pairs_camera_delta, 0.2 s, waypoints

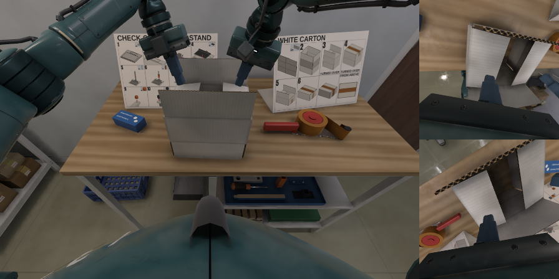R 84 -164 482, -19 47 86, -94 -34 -2, 0. L -82 -167 486, 29 77 56, 95 -15 -28, 0. Base. Head 0 48. Camera 1352, 0 -67 -74

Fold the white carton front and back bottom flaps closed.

R: position x=+0 y=+0 z=+0 rotation rx=-0.2 ry=+0.1 rz=+0.2 grip=+1 | L: position x=-1 y=+0 z=-1 rotation rx=+0.0 ry=-0.1 rz=+0.0 grip=+1 | base forward=+0 left=+0 turn_left=+0.0
